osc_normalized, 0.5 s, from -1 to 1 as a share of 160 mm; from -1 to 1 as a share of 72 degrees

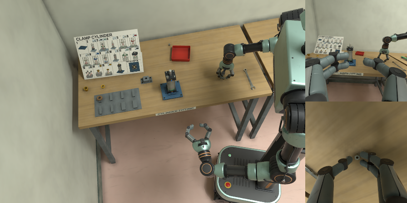R 288 -397 880, -1 1 -100, 98 -17 -1, 17, tips 0 -17 145, 12 17 146, -12 16 146. L 422 94 1081, 37 -92 11, -93 -37 0, 29, tips 0 24 129, 12 -23 131, -12 -23 131. Base. Camera 395 754 2317, 19 -52 -84, -97 -21 -9

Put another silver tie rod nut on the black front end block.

[0.002, -0.002, -0.060, 0.000, 0.001, 0.003, 0.72, 0.000, -0.011, 0.003, 0.000, 0.006, 0.003, 0.000, 0.012, 0.003, 0.000, 0.000, 0.000, 0.000, 0.000, 0.000, 0.54, 0.000, 0.000, 0.000, 0.000, 0.000, 0.000, 0.000, 0.000, 0.000, 0.000, 0.000, 0.000]
